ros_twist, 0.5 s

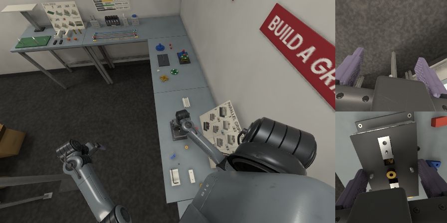R 314 -330 954, 0 0 -100, -67 -75 0, 92. L 587 173 1057, 0 0 -100, 0 -100 0, 94. Base. Camera 200 -49 1791, 29 -35 -89, -77 -64 0

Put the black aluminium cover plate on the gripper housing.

right_twist: {linear: {x: 0.000, y: 0.000, z: -0.006}, angular: {x: 0.01, y: 0.00, z: 0.00}}
right_gripper: {position: 0.080}
left_twist: {linear: {x: 0.000, y: 0.000, z: 0.000}, angular: {x: 0.00, y: 0.00, z: 0.00}}
left_gripper: {position: 0.094}
cmd_vel: {linear: {x: 0.000, y: 0.000}, angular: {z: 0.000}}
